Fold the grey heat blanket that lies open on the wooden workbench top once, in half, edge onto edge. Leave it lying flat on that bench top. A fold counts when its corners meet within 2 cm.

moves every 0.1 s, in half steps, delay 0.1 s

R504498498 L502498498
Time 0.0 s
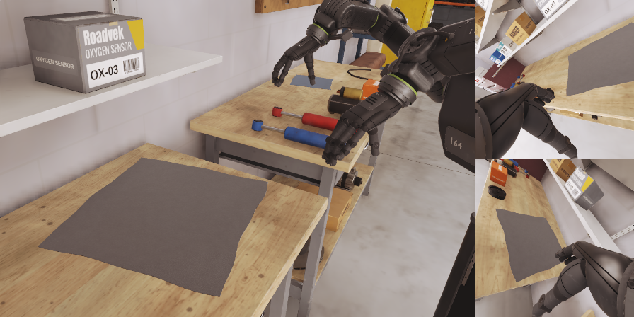C527 R545570496500600500403500474081t513490603i518589604m503590605r489590602l476588586e622537553 L557576402500600500597500526081t513510603i518411604m503410605r489410602l476412586e615508345

R502502498 L502502498
R502512498e498514500 L502512498e498514500
R502528498e498530500 L504528498e500530500
R504544498e498546500 L504544498e500546500
R504558498e500554500 L502558498e496556500
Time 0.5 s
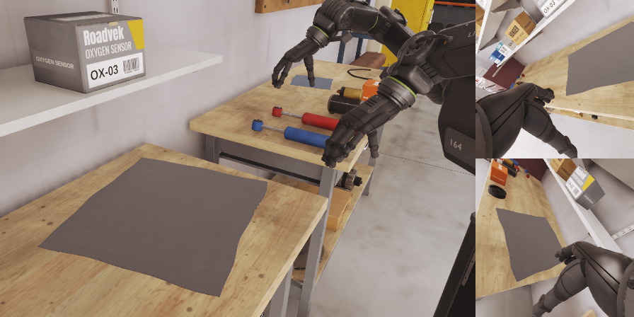C527 R545572495500600500403500474081t513490603i518589604m503590605r489590602l476588586e622539553 L557578402500600500597500526081t513510603i518411604m503410605r489410602l476412586e615510345

R504564498e500558500 L502564498e494560501
R502562498e500558500 L502562498e496558502
R502556498e498558500 L504558498e498558500
R504556498e498558500 L504558498e498558500
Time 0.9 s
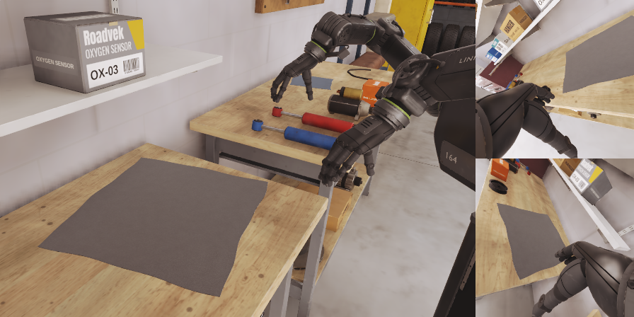C527 R545583496500600500403500474081t513490603i518589604m503590605r489590602l476588586e622550553 L557589402501600500597500526081t513510603i518411604m503410605r489410602l476412586e615521345

R504554498e500558500 L504556498e498558500
R504554498e498558500 L502554498e500556500
R502554498e498556500 L502554498e500556500
R502554498e498556500 L502554498e500556500
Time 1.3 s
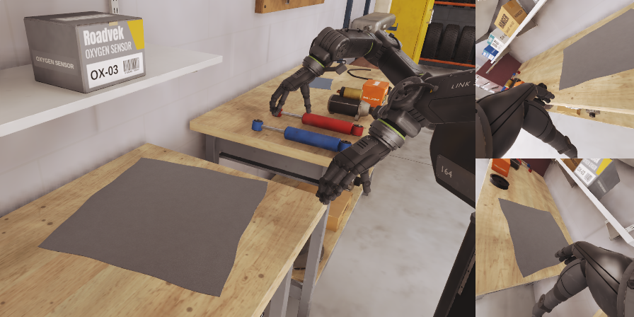C527 R545592495500600500403500474081t513490603i518589604m503590605r489590602l476588586e622559553 L557598402500600500597500526081t513510603i518411604m503410605r489410602l476412586e615530345

R502554498e498556500 L502554498e500556500
R502552498e498558500 L502554498e500556500
R504546500e498558500 L502548498e502554500
R504536500e496552500 L502536498e504546500
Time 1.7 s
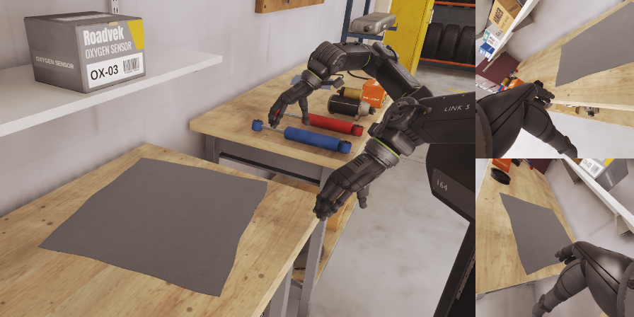C527 R545600495500600500403500474081t513490603i518589604m503590605r489590602l476588586e622566553 L557606402500600500597500526081t513510603i518411604m503410605r489410602l476412586e615537345

L502520498e504530500
R502508498
R502502498
hold
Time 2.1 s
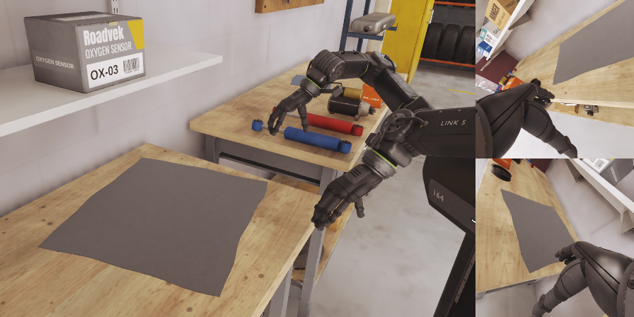C527 R545604496500600500403500474081t513490603i518589604m503590605r489590602l476588586e621573553 L557611402500600500597500526081t513510603i518411604m503410605r489410602l476412586e615543345

hold
R482508500500504504500 L483506506500502500500
R457516503499508508500 L460512516500506500500
R423528505496512514500 L427522526500510500500
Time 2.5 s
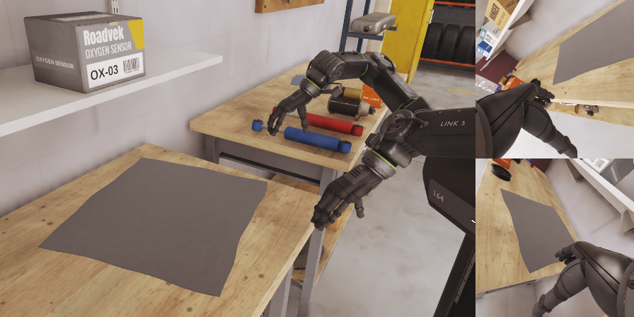C527 R545605496500600500403500475081t513490603i518589604m503590605r489590602l476588586e621573553 L556611402500600500597500526081t513510603i518411604m503410605r489410602l476412586e615543345

R396538508494518517500e434540495 L399530535500514500500
R380544513494522521500e435510485 L385536541500516502500
R376548514493526525500 L378538543502518502500
R376550512493526527500 L380540543502520504500
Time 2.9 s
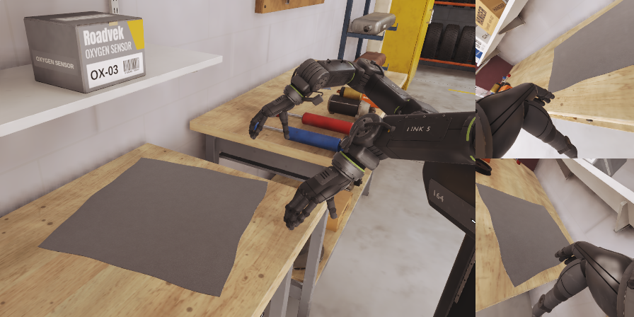C527 R527611497491600497402491485081t513490603i518589604m503590605r489590602l476588586e609576551 L539616408502600499598499518081t513510603i518411604m503410605r489410602l476412586e603551354

R376552508493526527500 L380540543502522504500e434572563
R380552507494528517500 L385542541502522504500e440574566
R385552505495532506500 L391542538502522504500
R393550504497536494500 L401540535502520504500
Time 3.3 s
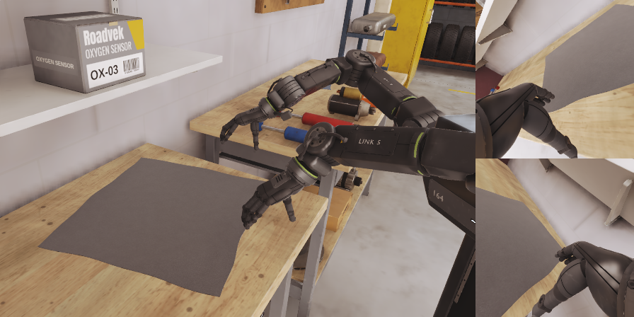C527 R509619499480598496402480499081t513489603i518589604m503590605r489590602l476588586e601569545 L522622414501600500600499508081t513510603i518411604m503410605r489410602l476412586e595560361

R401546501498538486500 L410536532502520504500e455596559
R409544500500538482500 L418534529500520504500e463604558
R420542499500538480500 L427534526500518502500e468608567
R432538498500536482500 L439534519500516502500e478596566
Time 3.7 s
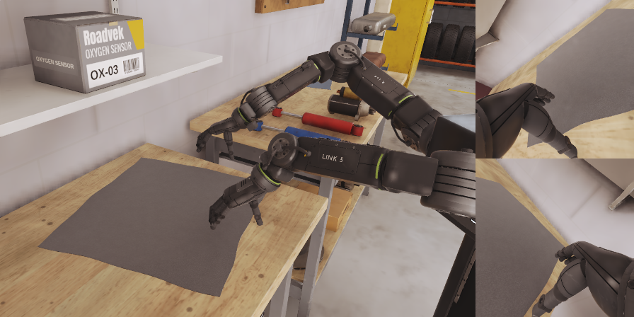C527 R490628500488599499403489522081t513489603i518589604m503590605r489590602l476588586e581563526 L504629421501600500600499495081t513510603i518411604m503410605r489410602l476412586e586578373

R444532498500532484500 L452532515502514502500e484578567
R460526497500524486500 L465524510502512502500e495560560
R472518497499518490500 L477518507e498542554
L488512503500506502500e502530536
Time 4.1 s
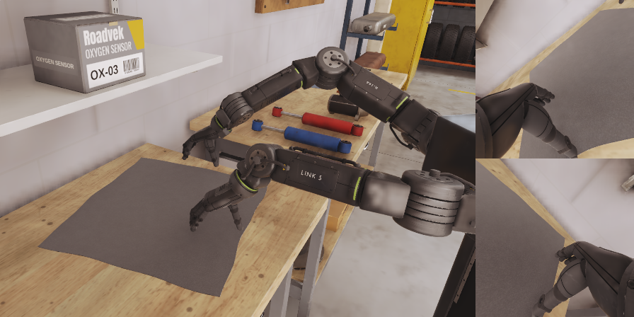C527 R482633501497600500407497537081t513489603i518589604m503590605r489590602l476588586e573565517 L496633423501600500599499488081t513510603i518411604m503410605r489410602l476412586e584587380

R494504499500506498500
hold
R502498498
hold
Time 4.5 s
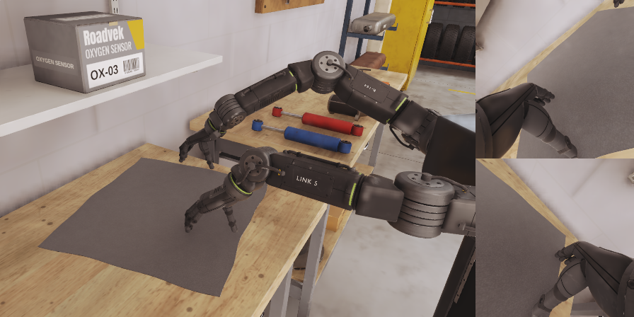C527 R480635501500600500409500541081t513489603i518589604m503590605r489590602l476588586e570567514 L494635424500600500599500485081t513510603i518411604m503410605r489410602l476412586e584590384

hold
L506498499
hold
R506496497
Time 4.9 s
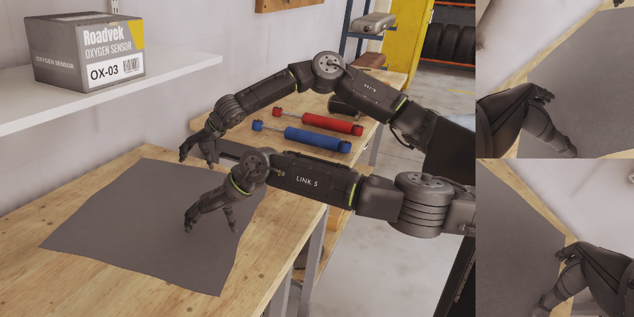C527 R480635500500600500409500541081t513489603i518589604m503590605r489590602l476588586e570567514 L494635424500600500599500485081t513510603i518411604m503410605r489410602l476412586e584590384

hold
hold
R504496498
hold
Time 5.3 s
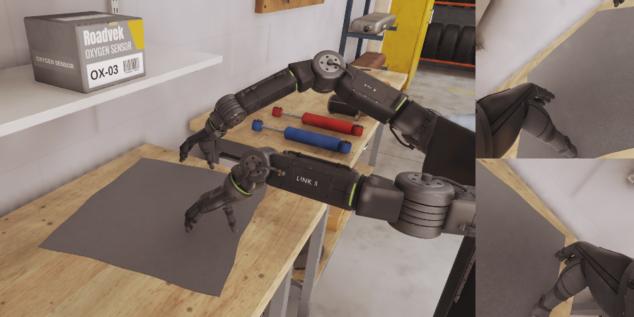C527 R480634500500600500409500541081t513489603i518589604m503590605r489590602l476588586e570566514 L494635424500600500599500485081t513510603i518411604m503410605r489410602l476412586e584590384

hold
R504502500 L506502499
R506510501 L506510501
R508520503 L508520501
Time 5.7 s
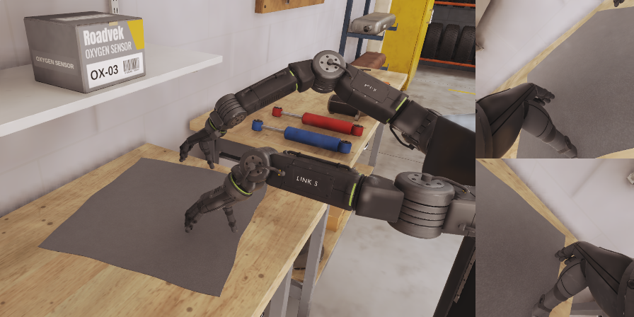C527 R480635500500600500409500541081t513489603i518589604m503590605r489590602l476588586e571567514 L494635424500600500599500485081t513510603i518411604m503410605r489410602l476412586e584590384

R506528501500502500500 L506528501
R506530501 L506528501
R504526498 L506526499
R504520498 L506520499
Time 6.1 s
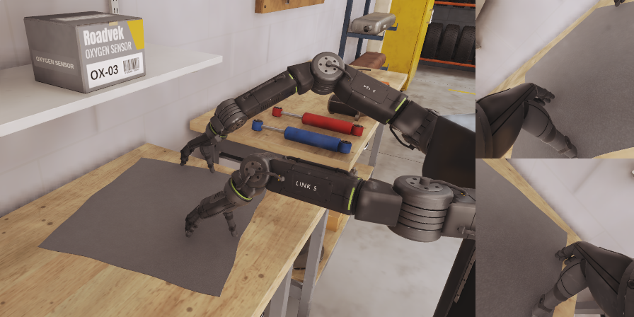C527 R481638501500600500409500542081t513489603i518589604m503590605r489590602l476588586e570568514 L495639424500600500599500485081t513510603i518411604m503410605r489410602l476412586e584592384

R504512498 L506512499
R504508498 L504508498
R504506498 L504506498
R502506500 L504506498
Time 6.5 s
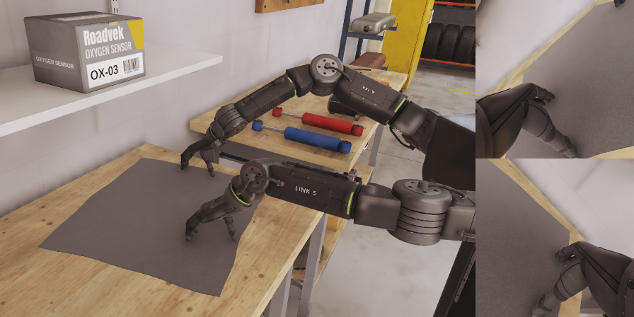C527 R481641501500600500409500542081t513489603i518589604m503590605r489590602l476588586e569569514 L495641424500600500599500485081t513510603i518411604m503410605r489410602l476412586e584594384

hold
hold
Rm500499501
hold
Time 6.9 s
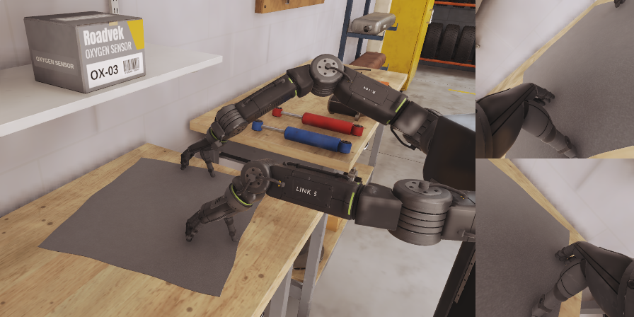C527 R481641501499600500409499542081t513489603i518589604m504590605r489590602l476588586e569569514 L495641424499600500599501485081t513510603i518411604m503410605r489410602l476412586e584594384

Rm500499501
hold
hold
R500504500498498498500m499499501 L508504499500498498500
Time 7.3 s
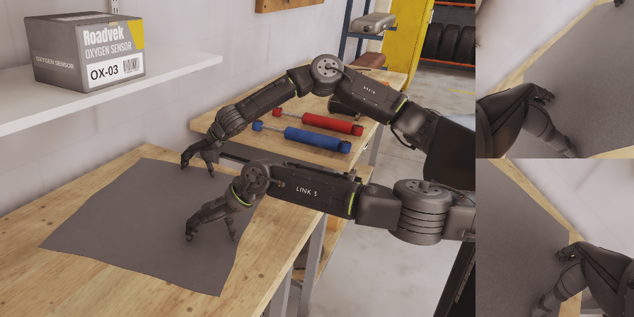C527 R481641501499600501409499542081t513489603i518589604m504590605r489590602l476588586e569569514 L495641424499600500599501485081t513510603i518411604m503410605r489410602l476412586e584594384

R498504500498494498500 L516504504500494498500
R494504501498488498500 L527504509500488498500t500501500m500501501
R490506503500480498500 L541504515500482498500
R485504504500476498500m501500500 L550504520500476500500m501503501
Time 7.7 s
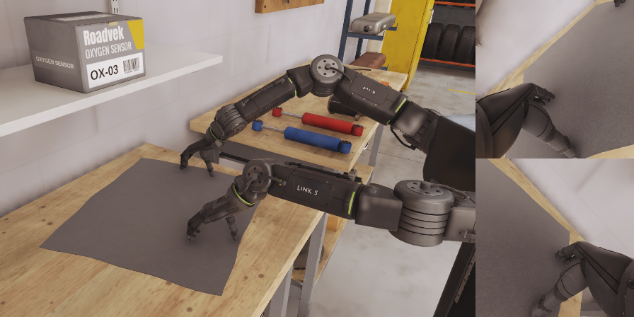C527 R480641501499600500408499540081t513489603i518589604m502588606r489590602l476588586e569570514 L496641425499600500599501488081t512510603i518411604m503408605r489410602l476412586e584593382

R483504504498472498500m502501500 L554504522500472498500t502502499m501504501
R482504502498472498500 L556504524500472498500
R482504500498470500500 L555504526500472498500m500505501
R480504496500470500500m502502500 L553504526500472498500
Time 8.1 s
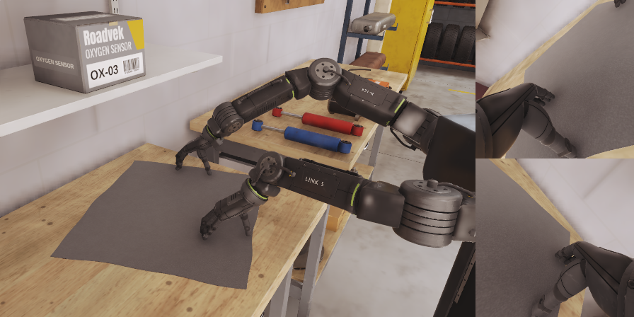C527 R477641502500600501403499525081t513489603i518589604m503588605r489590602l476588586e569573516 L505642429499600500600501504081t513511603i518411604m504408605r489410602l476412586e584589378

R481504494500470498500 L551504528500472498500
R481504492498470498500 L551504528500472498500m500506502
R481504490498472498500 L551504530500470498500
R481504488498472500500m501501501 L547504529500472498500t501500500
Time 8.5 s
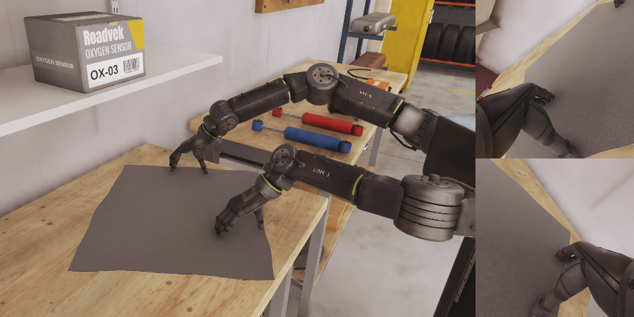C527 R474641501500600501401500510081t513489603i518589604m504590605r489590602l476588586e568576515 L512642433499600500598501517081t513511603i518411604m503409605r489410602l476412586e584588379

R483504488500474500500 L539504527500474498500t501499500m500507501
R485504488500478500500 L532506522500480498500
R489504491500484498500 L526506517500484498500t500498501m500507501
R493504491500488498500 L521504512500488496500t500498501m500507501
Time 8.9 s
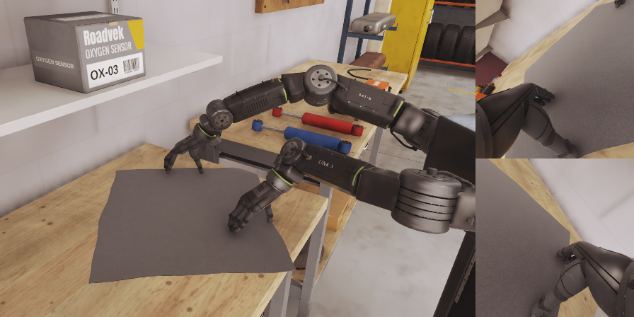C527 R470641499499600500400499495081t513489603i518589604m504591605r489590602l476588586e565575508 L518642438498600500595502533081t513510603i518411604m503409605r489410602l476412586e585587383

Lt501497501
Rm500499501 L507506505
hold
Lt502499500
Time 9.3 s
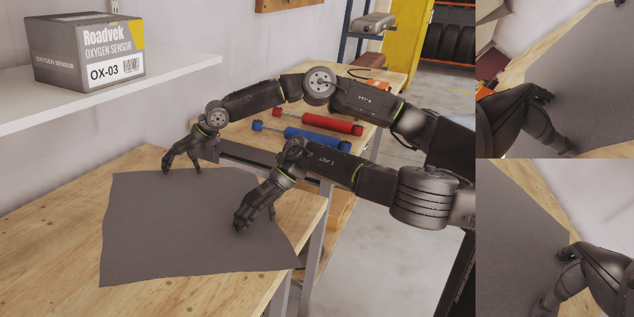C527 R469641499499600500400499491081t513489603i518589604m503590605r489590602l476588586e564575506 L520641439499600500593501536081t513507604i518411604m503411605r489410602l476412586e585587385

Rm501499500
Re494500481
hold
hold
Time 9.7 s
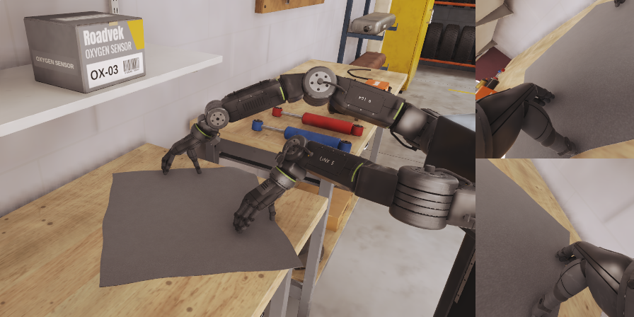C527 R469641499499600500400499491081t513489603i518589604m503590605r489590602l476588586e564575505 L520641439499600499593501536081t513507604i518411604m503410605r489410602l476412586e585587385

hold
Rm501498501
hold
hold
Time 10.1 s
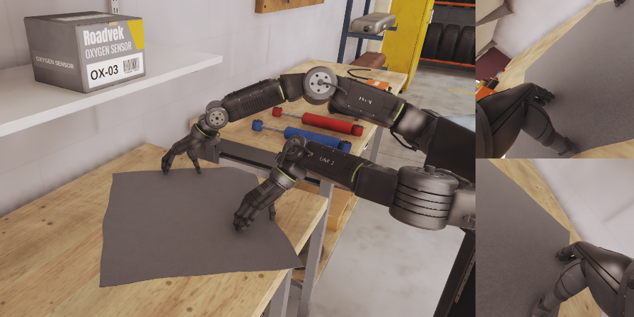C527 R469641499499600500400499491081t513489603i518589604m503591605r489590602l476588586e564574504 L520641439499600499593501536081t513507603i518411604m503410605r489410602l476412586e585587385

hold
hold
hold
Rm501497501 Lt501499500
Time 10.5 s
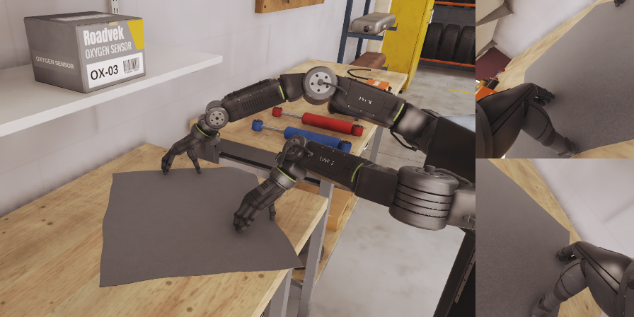C527 R469641499499600500400499491081t513489603i518589604m503590605r489590602l476588586e564574504 L520641439499600499593501536081t513507603i518411604m503411605r489410602l476412586e585587385

hold
hold
Lm501505502
Rm500497501
